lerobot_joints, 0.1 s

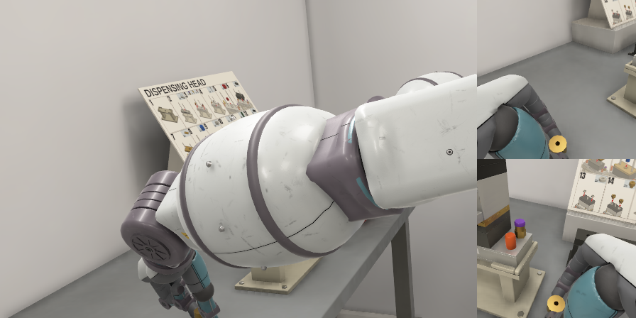R joints 121 27 -90 101 55 -56 83, 792 146 34, -7 40 -92, 99 16 0, 7, tips 22 38 152, 24 77 154, 9 54 85. L joints -24 106 44 84 136 -41 -18, 773 529 32, -7 -40 -91, -98 18 -1, 7, tips 22 -38 153, 24 -77 154, 9 -54 85. Torso joints 280. Camera 199 1113 404, 61 -77 -18, -79 -60 -11
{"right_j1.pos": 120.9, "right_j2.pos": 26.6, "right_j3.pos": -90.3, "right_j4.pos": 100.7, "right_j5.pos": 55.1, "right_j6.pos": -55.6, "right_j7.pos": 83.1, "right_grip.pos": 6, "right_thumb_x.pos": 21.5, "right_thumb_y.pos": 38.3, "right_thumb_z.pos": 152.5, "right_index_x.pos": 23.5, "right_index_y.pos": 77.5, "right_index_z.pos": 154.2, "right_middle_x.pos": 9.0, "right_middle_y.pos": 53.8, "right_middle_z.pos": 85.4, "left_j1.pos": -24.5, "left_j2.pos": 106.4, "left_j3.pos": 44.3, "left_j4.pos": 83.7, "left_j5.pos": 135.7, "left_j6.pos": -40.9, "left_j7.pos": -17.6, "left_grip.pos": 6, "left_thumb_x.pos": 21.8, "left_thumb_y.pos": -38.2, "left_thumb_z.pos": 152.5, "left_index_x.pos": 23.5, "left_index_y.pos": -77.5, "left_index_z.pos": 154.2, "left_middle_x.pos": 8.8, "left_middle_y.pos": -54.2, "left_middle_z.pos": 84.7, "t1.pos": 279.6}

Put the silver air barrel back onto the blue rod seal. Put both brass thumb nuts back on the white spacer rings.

{"right_j1.pos": 120.9, "right_j2.pos": 26.6, "right_j3.pos": -90.3, "right_j4.pos": 100.7, "right_j5.pos": 55.1, "right_j6.pos": -55.6, "right_j7.pos": 83.1, "right_grip.pos": 0, "right_thumb_x.pos": 22.5, "right_thumb_y.pos": 48.7, "right_thumb_z.pos": 149.9, "right_index_x.pos": 25.4, "right_index_y.pos": 67.3, "right_index_z.pos": 151.5, "right_middle_x.pos": 9.0, "right_middle_y.pos": 53.9, "right_middle_z.pos": 82.0, "left_j1.pos": -24.4, "left_j2.pos": 106.4, "left_j3.pos": 44.3, "left_j4.pos": 83.7, "left_j5.pos": 135.6, "left_j6.pos": -41.0, "left_j7.pos": -17.5, "left_grip.pos": 0, "left_thumb_x.pos": 22.7, "left_thumb_y.pos": -48.1, "left_thumb_z.pos": 149.9, "left_index_x.pos": 24.8, "left_index_y.pos": -66.9, "left_index_z.pos": 151.3, "left_middle_x.pos": 8.7, "left_middle_y.pos": -54.2, "left_middle_z.pos": 82.0, "t1.pos": 279.5}
